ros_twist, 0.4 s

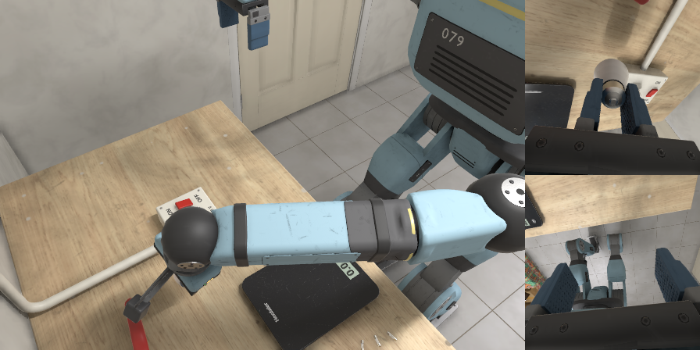R 541 -246 352, 2 4 -100, 0 -100 -4, 94. L 828 28 148, 4 -36 -93, 16 -92 36, 25. Camera 904 383 750, -36 -56 -74, -84 55 -1

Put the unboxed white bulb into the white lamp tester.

right_twist: {linear: {x: 0.063, y: 0.056, z: -0.030}, angular: {x: 0.39, y: -0.21, z: 0.00}}
right_gripper: {position: 0.094}
left_twist: {linear: {x: -0.035, y: -0.018, z: 0.036}, angular: {x: -0.60, y: 0.35, z: 0.00}}
left_gripper: {position: 0.000}
